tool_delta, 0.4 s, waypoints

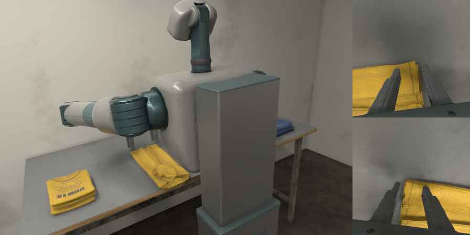R -177 618 1334, 2 100 -4, 48 -4 -88, 44. L -308 618 1260, 2 100 -3, -48 4 87, 43. Base. Camera 665, -3 34 94, 100 8 0

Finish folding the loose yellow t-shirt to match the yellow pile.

R495494533496500500500 L498508533504500500500 B500500500
